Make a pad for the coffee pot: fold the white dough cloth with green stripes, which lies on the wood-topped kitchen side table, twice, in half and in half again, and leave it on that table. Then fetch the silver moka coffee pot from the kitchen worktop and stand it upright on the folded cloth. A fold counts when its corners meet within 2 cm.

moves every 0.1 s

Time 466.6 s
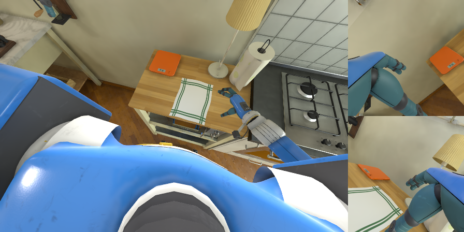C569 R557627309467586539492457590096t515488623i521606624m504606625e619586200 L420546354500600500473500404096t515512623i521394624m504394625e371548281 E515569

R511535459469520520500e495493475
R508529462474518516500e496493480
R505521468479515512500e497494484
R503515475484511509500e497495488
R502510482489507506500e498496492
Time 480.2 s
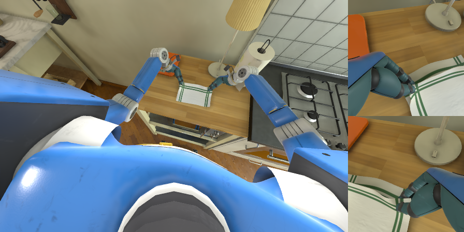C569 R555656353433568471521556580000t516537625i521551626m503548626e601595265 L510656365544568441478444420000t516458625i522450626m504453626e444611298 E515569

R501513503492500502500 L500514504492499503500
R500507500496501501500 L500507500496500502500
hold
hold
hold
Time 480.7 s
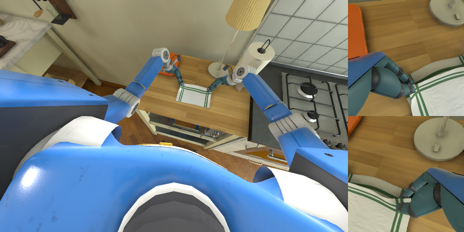C569 R556659354431565468521560577000t516537625i521551626m503548626e597595269 L510659366542565437479439423000t516458625i522450626m504453626e446608303 E515569

hold
hold
hold
hold
R500498497 L499498494
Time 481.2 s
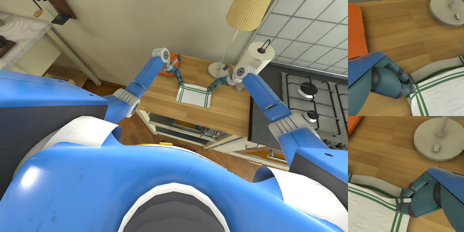C569 R556659354432565468521560577000t516537625i521551626m503548626e597595269 L510659366542565437479440423000t516458625i522450626m504453626e446608302 E515569

R500498496 L498498490
Rt500510497i499494498m501498498 L498498491t500492496i499506497m500501498
Rt500502499i500503500m501506499 Lt499502499i500495501m500493499
Rt499496500i500512501m501511499 Lt499508500i500491500m500488499
Rt499495500i500510499m500511499 Lt499510500i499488500m500487500
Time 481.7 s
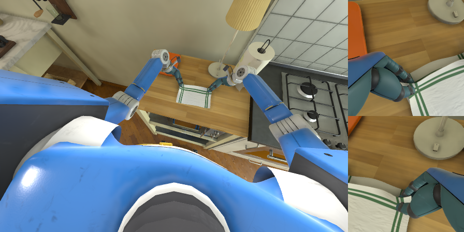C569 R556659353432565468521560577005t516536624i521557626m504556625e598595268 L510659363542565437479440423003t515462624i522444626m504445625e445610300 E515569

Ri500508499 Li499492498m500490500
Ri500502499 Lt500504500i499497499m500496500
Rm500504501 Lm500498501
R500499499t500497500i500503501m500507501 L500499499t500503500i500498500m500494501
R499498497m500508501 L499498497m500494501
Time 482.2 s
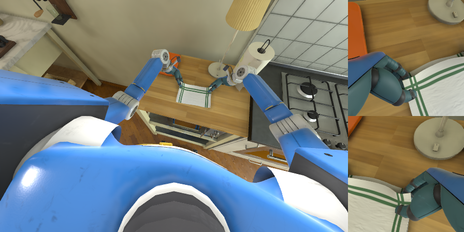C569 R556659353432565468521560577016t515531625i521563626m504561625e598595269 L510658364542565437479440423016t515469624i521438625m504438625e445610301 E515569

R500496496t500497500i500503500m500509501 L498496497t500503501i500497501m500493501
R509493500t500498500m500508501 L492493505t500502500m500494501
R520489507500499500500t500497500i500502500m500507501 L487489516t500502500i500498500m500494500
R526482510504497498500i500502500m500503500 L483482522504503499500t500502500m500497500
R526477508508495496500t500497500i500503500m499500500 L481478521509505499500t500503500i500497500m500499500
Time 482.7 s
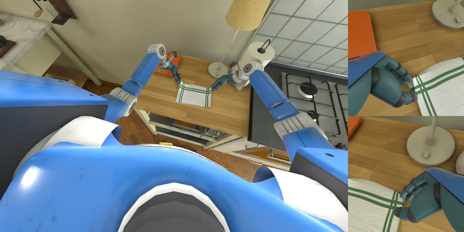C569 R563654355433567468520557579026t515528625i521566626m504570626e600592269 L505654369541567438477442422025t515472624i521434625m504430625e443607303 E515569

R524473502512493494500m500498500 L481474515514508499500m500502500
R519472497515491493500i500501500m500497500 L482473507517509499500
R512478487516490493500 L484477496517509498500
R505485478516490493500t500502500m500499500 L484484487517509498500t500499500i500501500
R500491471515491493500t500501500i500498500m500498500 L485491479517510499500t501495499i500504499m500501499
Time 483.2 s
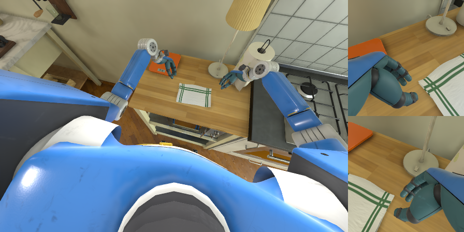C569 R571644351447582478512533594026t515527625i521567625m504568626e610590259 L496644370535582454464467413026t515474624i521433626m504432625e434609299 E515569

R496495468515491493500t500502500i500499500m500499500 L485495474517510499500t500497500i500503500m500503500
R495497468514491493500t501505499i500497499m500498499 L487497473515509498500t501497500i500503500m500501500
R495498471513492494500t500501500i500499500m500499500e513499467 L488498474514508498500t500500501i500501500m500502500
R496498476510494495500t500504499i500497499m500498499 L490498479511506499500t500498500i500502500
R497499482507495497500t501507498i500495499m500497499 L492499485508505499500t500501500i501500500m500499500
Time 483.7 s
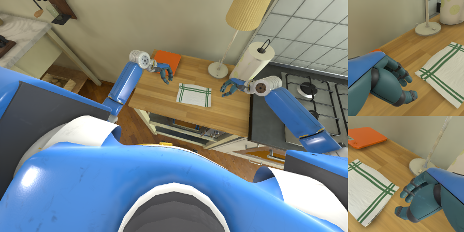C569 R570644338458590490502511599019t515531624i521564625m504565625e618590242 L490644360531590471451489413020t515470624i521437625m504435625e422615284 E515569

R498499490504497498500t500499500i500501500m500501500 L495499492t500501500i500499500m500501500
Rt500502500i499500500m500499500 L498499497502501500500t500501500i500499500
Rt499496501i500502501m500500501
Rt500497501
hold
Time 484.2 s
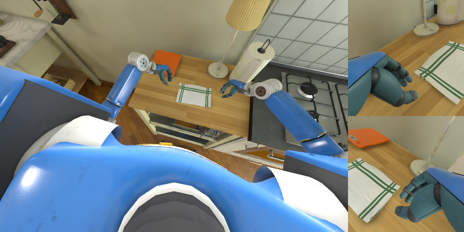C569 R570644336460591492501509600019t515530624i521564625m504564625e619590238 L490644358531591473450491414020t515471624i521436625m504436625e420615281 E515569

R493500500501499501500t500499500 L505500496t500497499i500502499
R484502502502498501500 L514503492501502499500t500493499i500504499m500501500
R472506504503497500500t500503500i500498500m500499500 L526507487502503498500t500498500i500501500m499500500
R462509507504496500500t500507498i500496499m500498499 L536509483503504497500t501493498i500504499m500502499
R457513508505496500500t500503500i500498500 L541513481504505497500t501500500i500499500m500501500
